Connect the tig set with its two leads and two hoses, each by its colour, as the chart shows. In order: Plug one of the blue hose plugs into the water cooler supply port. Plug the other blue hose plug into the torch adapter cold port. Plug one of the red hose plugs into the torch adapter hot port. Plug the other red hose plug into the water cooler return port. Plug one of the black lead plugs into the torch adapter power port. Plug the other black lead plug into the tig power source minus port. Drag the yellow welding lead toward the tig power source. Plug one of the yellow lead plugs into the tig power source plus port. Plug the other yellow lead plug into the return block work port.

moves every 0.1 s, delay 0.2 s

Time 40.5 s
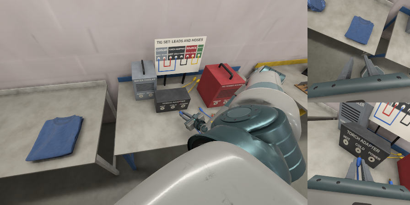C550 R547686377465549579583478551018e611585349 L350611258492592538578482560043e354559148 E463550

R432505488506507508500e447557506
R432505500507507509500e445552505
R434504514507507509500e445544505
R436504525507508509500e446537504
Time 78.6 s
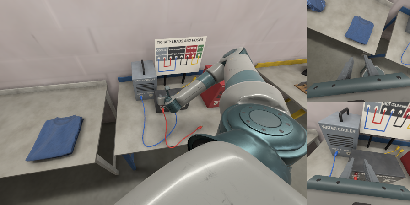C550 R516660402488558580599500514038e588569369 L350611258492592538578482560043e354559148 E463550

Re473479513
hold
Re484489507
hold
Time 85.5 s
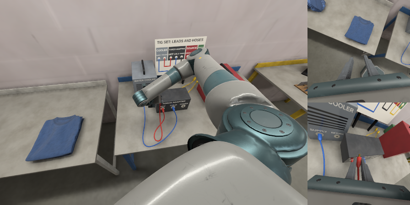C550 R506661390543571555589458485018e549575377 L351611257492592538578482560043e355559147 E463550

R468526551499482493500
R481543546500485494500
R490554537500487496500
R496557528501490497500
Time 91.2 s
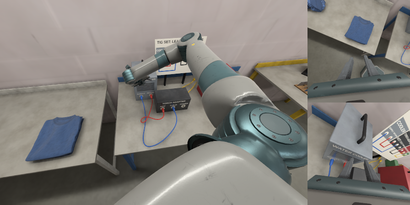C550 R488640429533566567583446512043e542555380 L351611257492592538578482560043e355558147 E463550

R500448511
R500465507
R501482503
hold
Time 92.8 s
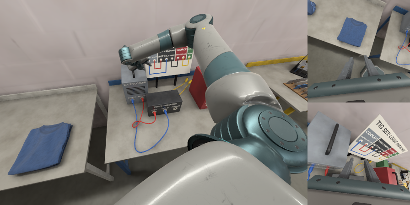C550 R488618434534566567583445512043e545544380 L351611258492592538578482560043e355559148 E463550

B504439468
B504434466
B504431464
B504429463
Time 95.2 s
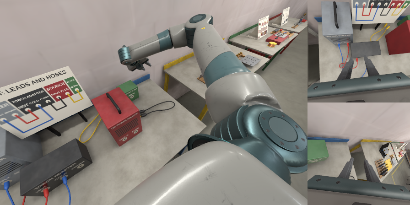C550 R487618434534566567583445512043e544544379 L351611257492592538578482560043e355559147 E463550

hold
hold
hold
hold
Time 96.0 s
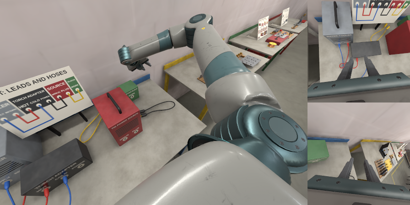C550 R488618434534566567583445512043e545544379 L351611258492592538578482560043e354559148 E463550

E599500
E613500
E609500
E584500
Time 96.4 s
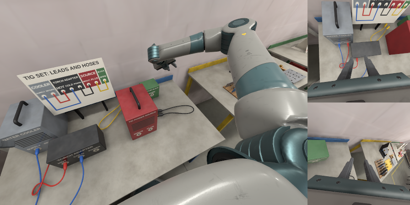C550 R568618421558566548581445478043e599544348 L373611314508592538595482524043e332559212 E487550

hold
hold
hold
hold
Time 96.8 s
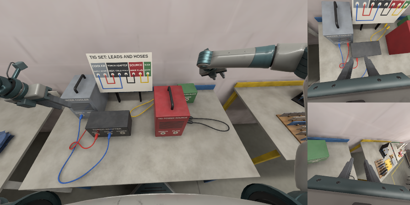C550 R608618401567566534574445461043e622544323 L394611340516592535598482502043e332559249 E499550

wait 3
R498507496501494502500
R496515493502488503500
R493524490503481505500
R492528488503478506500
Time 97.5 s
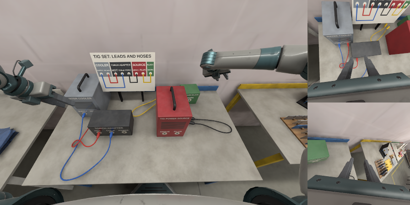C550 R609619400566566536575446462043e625544320 L395611341516592535598482502043e332559250 E500550

R490530487503476507500
R489531486503476507500
R488530486502476508500
R487530486502476508500
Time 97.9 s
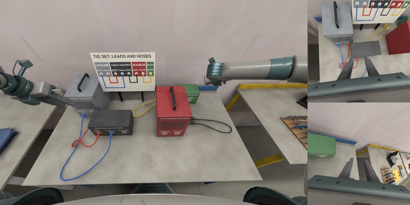C550 R606629396551568552585452480043e635549312 L395611341516592535598482502043e332559250 E500550

R487530485501476508500
R487530484501475508500
R488530484500475508500
R488530484500476508500
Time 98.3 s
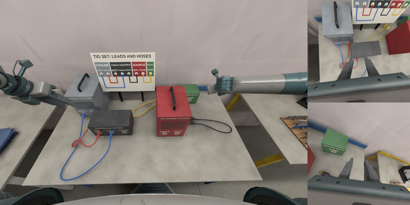C550 R602639392529571565591460503043e644554301 L395611341516592535598482502043e332559250 E500550

R488531483499476508500
R487530482499476508500
R487530482499475508500
R487530481498475508500
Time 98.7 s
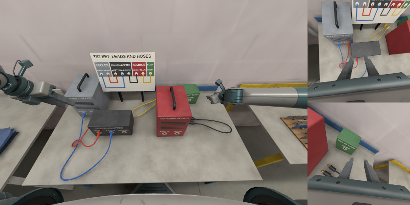C550 R597649387504573569590468529043e650557291 L394611341516592535598482502043e331559251 E500550

R488530481497476508500
R488530481497476508500
R488530480496476507500
R488530480496476507500
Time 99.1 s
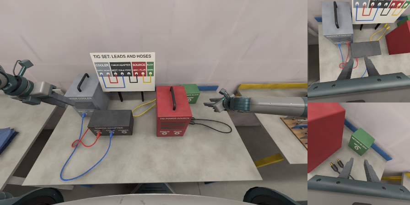C550 R593659382479574564581476553043e653559287 L394611341516592535598482502043e331559251 E500550

R487530480496476506500
R487530480495476506500
R487531481495476505500
R486532483494476505500e475510536
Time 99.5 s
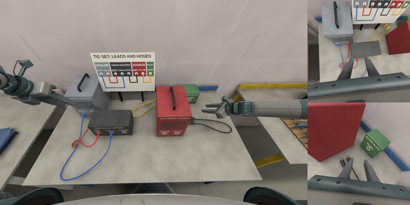C550 R589670375457574553565485574043e650558292 L394611341516592535598482502043e331559251 E500550

R484534485494476505500e474520533
R483535486493476504500e472529532
R482533489493479503500e473532527
R484529493494482502500e475533522
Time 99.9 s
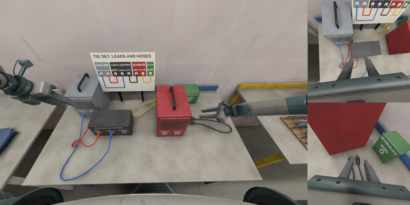C550 R584681370441573534543493590043e642563303 L394611341516592535598482502043e332559251 E500550

R489520495496488501500
R494511497
hold
hold
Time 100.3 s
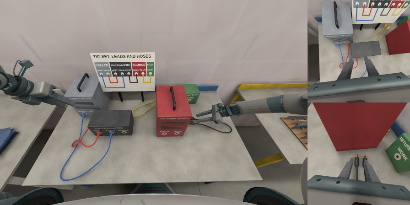C550 R579690368434573516524500597043e636572308 L394611341516592535598482502043e332559250 E500550

hold
hold
hold
R492512499501496502500e495522498
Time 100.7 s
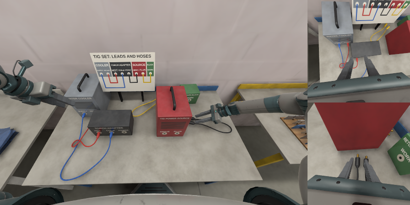C550 R579691368434573516524500597043e635572309 L394611341516592535598482502043e332559251 E500550

R485524497501493504500e489540498
R483533496501492505500e484551498
R487533496501494504500e482546500
R493530497501497503500e482537501
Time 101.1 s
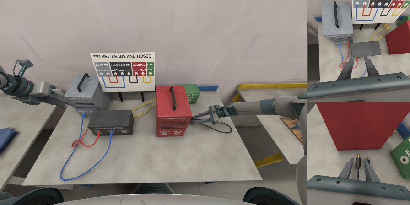C550 R574698368430570512516500599043e633581308 L394611341516592535598482502043e332559251 E500550

R496526498
R499517499
hold
hold
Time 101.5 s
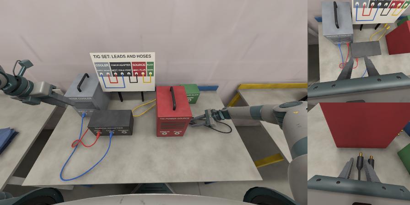C550 R573706367428569511515500599043e628592308 L394611341516592535598482502043e332559250 E500550

R500500499500500500460
R500500499500500500460
R500500499500500500465
hold
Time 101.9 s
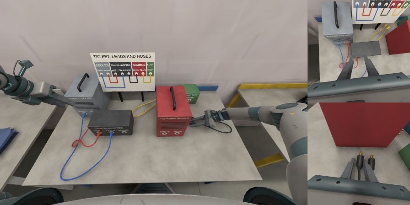C550 R573707368428569511515500599025e628593309 L394612341516592535598482502043e332559251 E500550

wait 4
R499485495500501499500
R498472490500502499500
R496468481499505499500
R494476471498508500500
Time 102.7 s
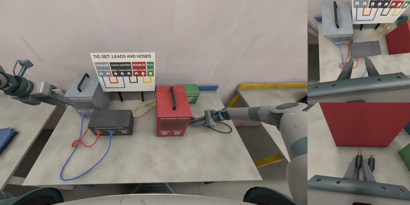C550 R573705367429569511515500599025e631589307 L394612341516592535598482502043e332559250 E500550

R492485464497510500500
R492490462497511500500
R491492462497511500500
R491493462497511500500
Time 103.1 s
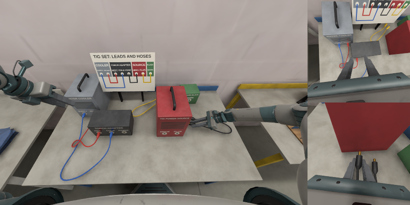C550 R571697358431570516524502597025e640581300 L394611341516592535598482502043e332559250 E500550

R491494462497510500500
R491493462497510500500
R489493462497511500500
R486493461497512500500
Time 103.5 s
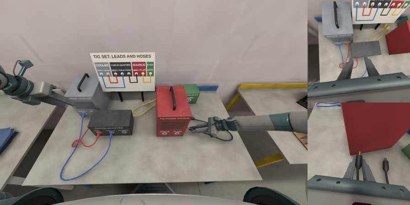C550 R568696346434571522536505593025e646579292 L394611341516592535598482502043e332559251 E500550

R477494462496515500500
R466494466496516500500
R453495474495518500500e497530486
R442497483495519501500e488541495
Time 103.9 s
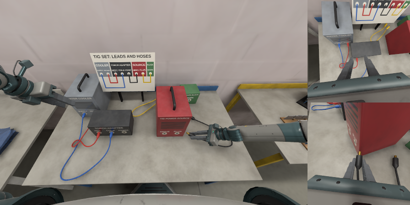C550 R562694334438573529550508586025e650581284 L394611341516592535598482502043e331559251 E500550

R435499489495520501500
R431499493496520501500
R430498495496520501500
R430498495496520502500
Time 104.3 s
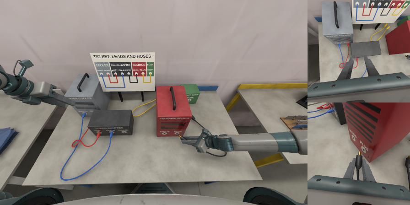C550 R543693329445574537567513573025e645595284 L394611341516592535598482502043e332559251 E500550

R430499495496520502500
R430499495496520502500
R429499496496519502500
R429499497496518502500
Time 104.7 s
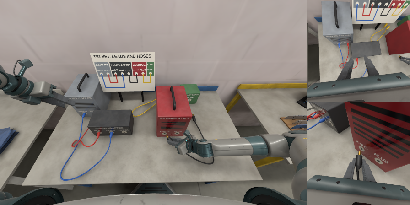C550 R520693327453576545581517556025e628614290 L395611341516592535598482502043e332559251 E500550

R430499499496517502500
R430499500497516502500
R430499501497515503500
R429498501498515503500
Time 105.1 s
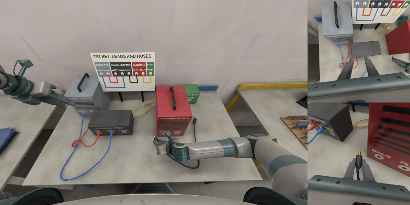C550 R494693327462577551591522535025e604631295 L395611341516592535598482502043e332559251 E500550

R429498501498515503500
R429498501498515503500
R430498501498514503500
R432499501497514503500
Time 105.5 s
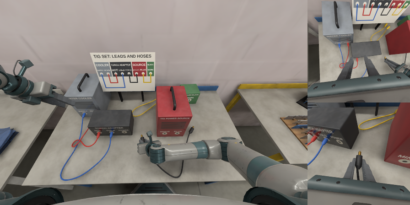C550 R473693328468578554595525520025e576642295 L395611341516592535598482502043e332559251 E500550

R439503500498513503500
R449505499498511502500
R467505499
R484502500500503501500
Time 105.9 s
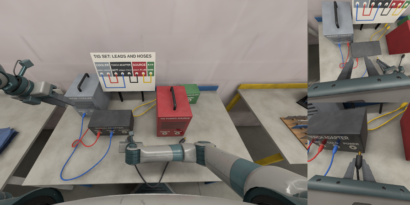C550 R451694329474578557596528504025e552645291 L395611341516592535598482502043e333560251 E500550

hold
hold
hold
hold
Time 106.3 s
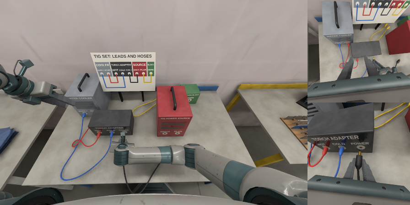C550 R445695329476578557596529500025e547645290 L395611341516592535598482502043e333560251 E500550

hold
R501499505500501500500
R503499512
R503499517
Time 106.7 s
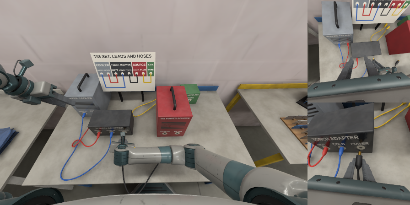C550 R445695329476578557596529500025e547645290 L395611341516592535598482502043e333560251 E500550

R502499519
R501499520
R501499522
R501499523
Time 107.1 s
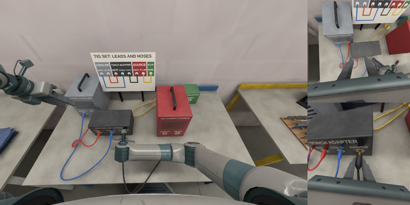C550 R446695335476578558596529500025e547644293 L395611341516592535598482502043e333560251 E500550

R501499523
R501499520
R501499514
R501499507
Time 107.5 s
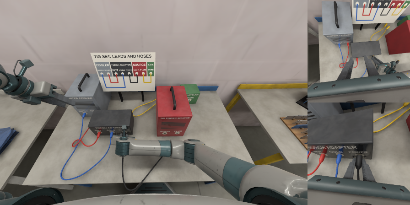C550 R445695340476579556596529500025e546642297 L395611342516592535598482502043e332560253 E500550

R501499499
R501499497
R502499496
hold
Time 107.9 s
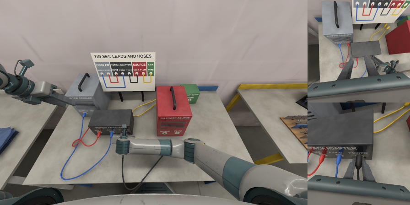C550 R445695339476579557596529500025e547643295 L395612342516592535598482502043e333560252 E500550

R502499497
hold
hold
hold
